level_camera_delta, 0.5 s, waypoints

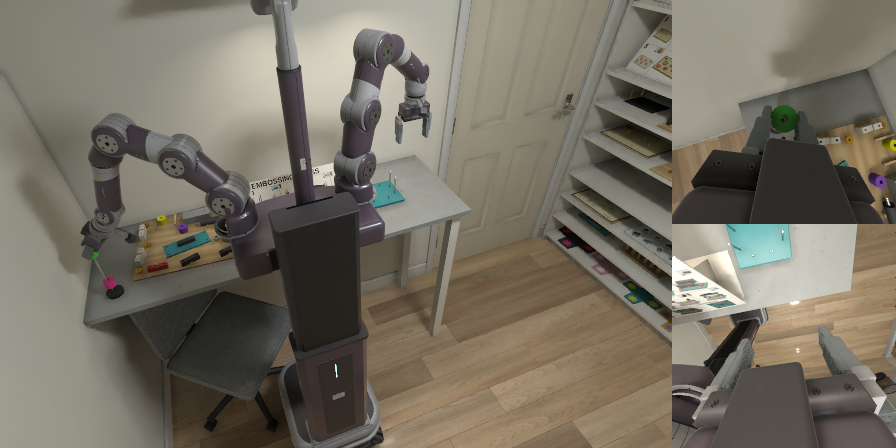R 232 707 1295, 0 100 0, 94 0 34, 94. L -845 881 953, -64 77 7, 11 -1 99, 34. Base. Camera 1094, -3 65 76, 100 5 0

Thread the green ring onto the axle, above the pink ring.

R500500500500500500500 L500505499500500500466 B500500500
